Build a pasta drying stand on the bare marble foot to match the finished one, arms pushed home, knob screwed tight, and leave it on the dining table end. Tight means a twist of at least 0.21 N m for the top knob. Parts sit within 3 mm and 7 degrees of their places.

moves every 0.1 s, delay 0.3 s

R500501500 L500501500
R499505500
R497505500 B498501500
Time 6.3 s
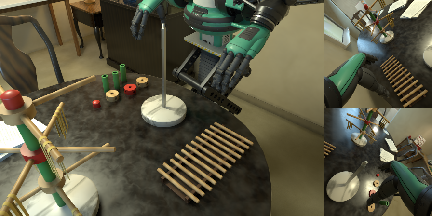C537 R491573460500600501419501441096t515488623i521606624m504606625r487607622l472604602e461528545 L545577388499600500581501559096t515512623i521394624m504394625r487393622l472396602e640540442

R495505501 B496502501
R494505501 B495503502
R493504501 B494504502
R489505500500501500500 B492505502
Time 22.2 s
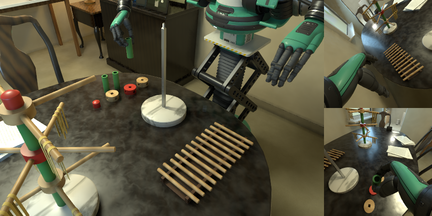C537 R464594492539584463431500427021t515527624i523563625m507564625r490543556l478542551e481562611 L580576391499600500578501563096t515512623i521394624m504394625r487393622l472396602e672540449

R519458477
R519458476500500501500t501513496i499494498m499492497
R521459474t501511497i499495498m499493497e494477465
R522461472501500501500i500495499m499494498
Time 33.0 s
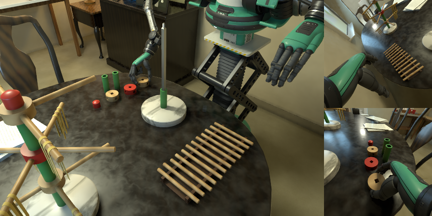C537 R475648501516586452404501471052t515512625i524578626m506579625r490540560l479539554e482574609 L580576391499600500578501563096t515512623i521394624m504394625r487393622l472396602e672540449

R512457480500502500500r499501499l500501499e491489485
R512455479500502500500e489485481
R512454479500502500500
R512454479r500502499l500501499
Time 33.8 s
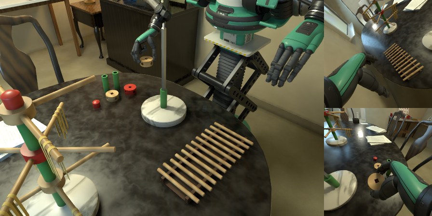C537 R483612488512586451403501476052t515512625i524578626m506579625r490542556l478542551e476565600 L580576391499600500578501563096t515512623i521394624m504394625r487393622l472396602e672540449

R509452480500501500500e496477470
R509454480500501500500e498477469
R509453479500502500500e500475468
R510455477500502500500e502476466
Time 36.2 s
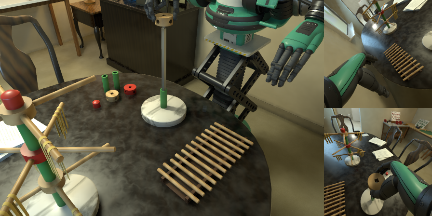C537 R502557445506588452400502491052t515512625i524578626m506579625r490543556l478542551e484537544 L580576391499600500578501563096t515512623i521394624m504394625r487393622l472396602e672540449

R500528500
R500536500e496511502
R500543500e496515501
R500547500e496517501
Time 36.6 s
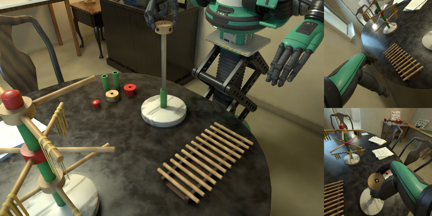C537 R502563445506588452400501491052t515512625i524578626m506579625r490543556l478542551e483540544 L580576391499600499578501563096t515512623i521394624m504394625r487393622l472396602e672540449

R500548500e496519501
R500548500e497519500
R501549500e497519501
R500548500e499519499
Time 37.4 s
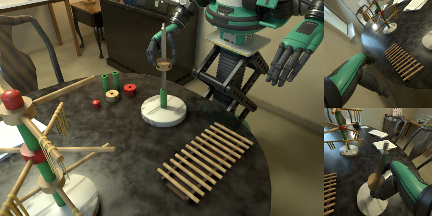C537 R502598445506588452400502491052t515512625i524578626m506579625r490543556l478542551e480554544 L580576391499600499578501563096t515512623i521394624m504394625r487393622l472396602e673540449

R500535500e502514498
R501527501e502510499
R500519501
R500512500
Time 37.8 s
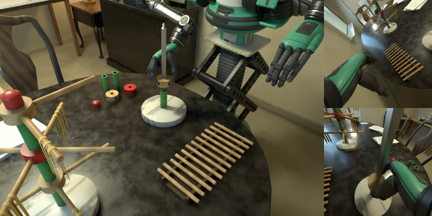C537 R502615445506588452400502491052t515512625i524578626m506579625r490543556l478542551e481562544 L580576391499600500578501563096t515512623i521394624m504394625r487393622l472396602e672540449

hold
hold
R500504501t501514498i500493499m499494499
Rt500505500i500498500m500498500
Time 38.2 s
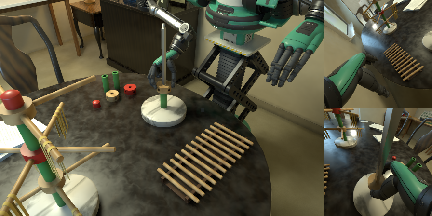C537 R502620445506588452400502491052t515512625i524578626m506579625r490543556l478542551e481565543 L580576391499600500578501563096t515512623i521394624m504394625r487393622l472396602e673540449

Rt500499500i500501500m500501500
Rt500499500
Rt500498500i500502500m500502500
R500504500t500498500i500502500m500502500
Rt500495500i500507500m500505500r500499501l500499501
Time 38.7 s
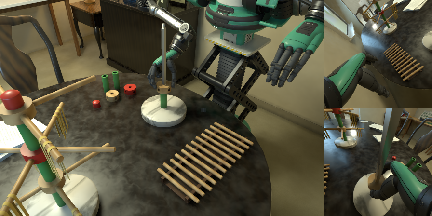C537 R502620445506588452400502491055t515511625i524580626m506581625r490543556l478542551e481565543 L580576391499600500578501563096t515512623i521394624m504394625r487393622l472396602e673540449

Rt500492500i500510500m500509500r500499502
Rt500494500r500498506l501498505
R500502502r500499504l501499503
R500496505l501499506
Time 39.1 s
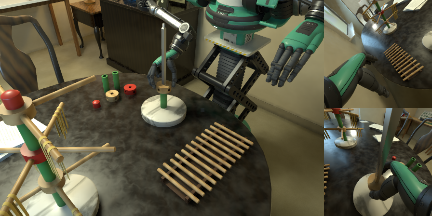C537 R502620445506588452400502491063t515507625i524585626m506585625r490542556l478542551e481565544 L580576391499600500578501563096t515512623i521394624m504394625r487393622l472396602e673540449

R499489509t500503500i500497500m500496500r500499505l500499505
R499484512t500509500i500492500m500490500r500499505
R495484516500501500500t500511500i500489500m500488500
R488488521499502500500t500510500i500489500m500495500e490490522
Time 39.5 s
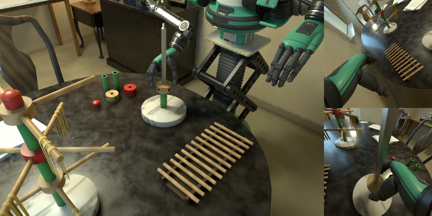C537 R502618447506587452400502491073t515502625i524591626m506591625r490541561l479540557e481565544 L580576391499600500578501563096t515512623i521394624m504394625r487393622l472396602e673540449

R479494528498503500500t500503500i500496500m500495500e488491531
R470498535498504500500t500502500i500497500e487495542
R464503540498504500500t500499500m500499500e488498550
R462508540498503500500t500505499i499496499m500498499l501500499e492500552
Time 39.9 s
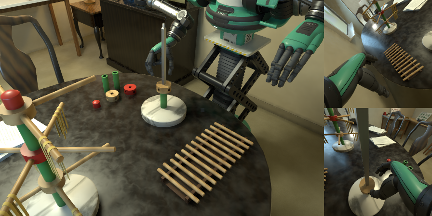C537 R499611453505587451400501492052t515513625i524580626m506580625r490540566l478539559e478561551 L581576391499600500578501563096t515512623i521394624m504394625r487393622l472396602e673540449

R461512539499503500500t500502500i500499500m500499500l501500500e495502554
R460515537499503500500i500501500m500500501e500503551
R459519536499503500500i500501500m500501500e503504549
R459521535498503500500t500501500e506504546
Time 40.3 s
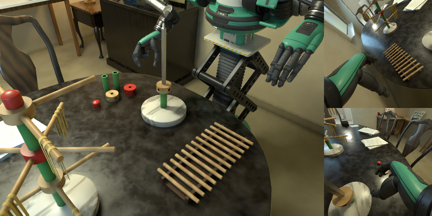C537 R483610470502585448400501498045t515516624i524576625m506577625r490540566l479539559e473560571 L580576391499600500578501563096t515512623i521394624m504394625r487393622l472396602e672540449

R459522535498503500500t500501500e509506542
R459524534e510503537
R461525531499502500500
R467527525499503500500
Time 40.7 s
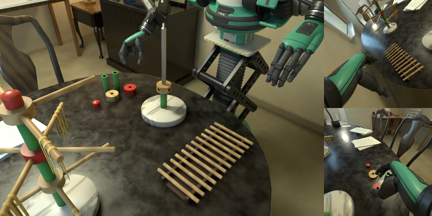C537 R465616485500584446400501502045t515516625i524576625m506577625r490540566l479539559e474561591 L580576391499600500578501563096t515512623i521394624m504394625r487393622l472396602e672540449

R474527519
R482525512499501501500
R489520506
R495513502
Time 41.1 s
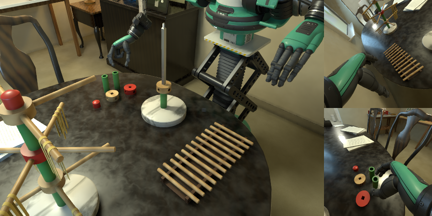C537 R450624497499583444400502505045t515517625i524576625m506577625r490540566l479539559e478563604 L580576391499600500578501563096t515512623i521394624m504394625r487393622l472396602e672540449

hold
R500505500
hold
R500506499
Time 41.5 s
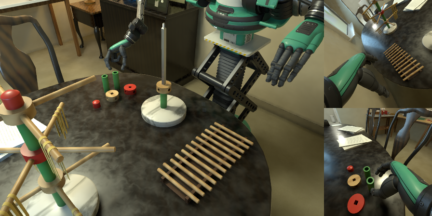C537 R445630499498583444400501505045t515517625i524576625m506577625r490540566l479539559e479565606 L580576391499600500578501563096t515512623i521394624m504394625r487393622l472396602e672540449

R500511496
R499515492
R499517490
R499517491
R500517492
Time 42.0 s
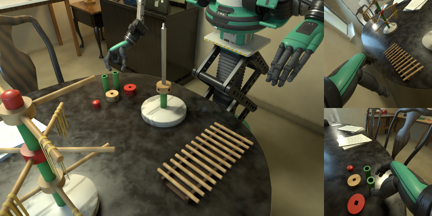C537 R445632498498583444400501506045t515517625i524576625m506577625r490540566l479539559e478565605 L581576391499600499578501563096t515512623i521394624m504394625r487393622l472396602e672540449

R500515494
R500511496
hold
R500504500
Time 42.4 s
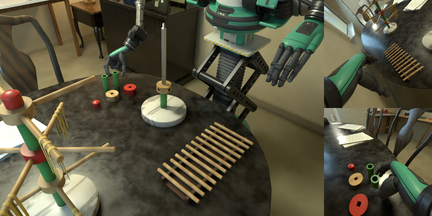C537 R445637494498583444400501505045t515517625i524576625m506577625r490540566l479539559e477568600 L580576391499600500578501563096t515512623i521394624m504394625r487393622l472396602e672540449

Rt500504500i500496500m500497500
Rt500506500i500495500m500496500
Rm500496500
Rt500505500i500495500m500496500
Rt500505500i500495500m500496500
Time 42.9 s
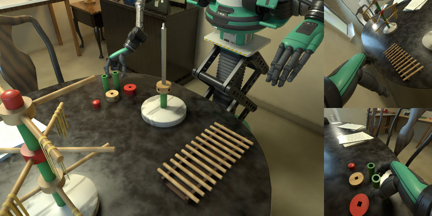C537 R445638493498583444400501506043t515518625i524576625m506577625r490540566l479539559e476569599 L580576391499600500578501563096t515512623i521394624m504394625r487393622l472396602e672540449

Rt500505500i500495500m500496500
Rt500505499i500495500m500496500
Rt500505499i500495500m500496500
Rt499500500i500501500m500496500
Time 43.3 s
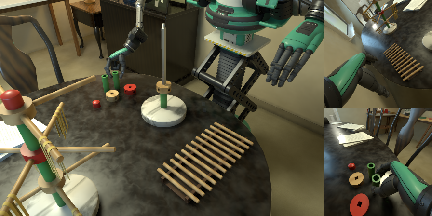C537 R445638493498583444400501506031t515524625i524569625m506571625r490540566l479539559e476569599 L580576391499600500578501563096t515512623i521394624m504394625r487393622l472396602e672540449

Rt500499500i500501500m500496500
Rt500504499i499496499m500499500
Rt501511498i499493499m500498499r500501498l500500498
Rr500500497
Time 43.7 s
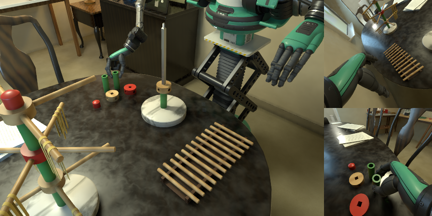C537 R445638493498583444400501506024t515527624i524566626m506567625r490540566l479539559e476569599 L580576391499600500578501563096t515512623i521394624m504394625r487393622l472396602e672540449

Rt501512497i499493498m500496498r500500497l501500497
Rr500500497
R500502500t501513496i499491497m500494498r500500497l501501498
R501494500i499491498r500500497l500500498e500494501
